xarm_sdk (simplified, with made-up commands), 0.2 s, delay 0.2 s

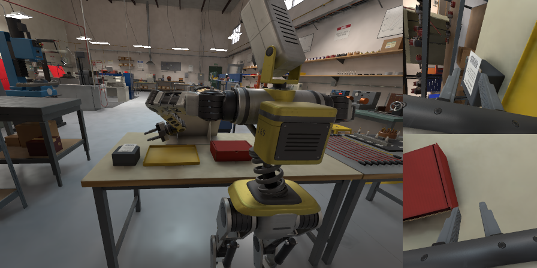R 384 -177 147, 41 0 -91, 1 -100 0, 33. L 469 530 129, -1 94 -34, 0 -34 -94, 33. Base. Camera -512 311 485, 94 -10 -32, -9 -99 5
right.set_servo_cartesian([383.6, -177.3, 146.7, 179.8, -24.1, 0.8])
right.set_gripper_position(255)
left.set_servo_cartesian([469.3, 530.3, 128.8, -110.0, 0.1, 0.3])
left.set_gripper_position(255)
base.move(0.0, 0.0, 0.0)

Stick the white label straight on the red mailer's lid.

right.set_servo_cartesian([383.3, -177.4, 147.0, 179.7, -24.1, 0.8])
left.set_servo_cartesian([468.5, 552.4, 92.1, -99.1, 0.0, 0.1])
base.move(0.1, 0.1, 0.0)
